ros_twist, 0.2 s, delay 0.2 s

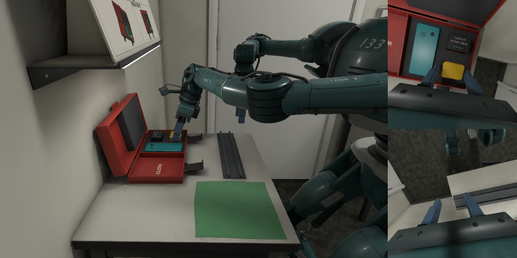R 337 -188 70, 1 0 -100, 0 100 0, 54. L 557 -134 30, 34 1 -94, 0 -100 -1, 58. Base. Camera 480 592 378, 2 -91 -42, -100 -2 -1

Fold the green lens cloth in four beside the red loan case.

right_twist: {linear: {x: 0.000, y: 0.000, z: 0.000}, angular: {x: 0.00, y: 0.00, z: 0.00}}
right_gripper: {position: 0.054}
left_twist: {linear: {x: -0.002, y: 0.001, z: 0.023}, angular: {x: 0.00, y: 0.00, z: 0.00}}
left_gripper: {position: 0.054}
cmd_vel: {linear: {x: 0.000, y: 0.000}, angular: {z: 0.00}}
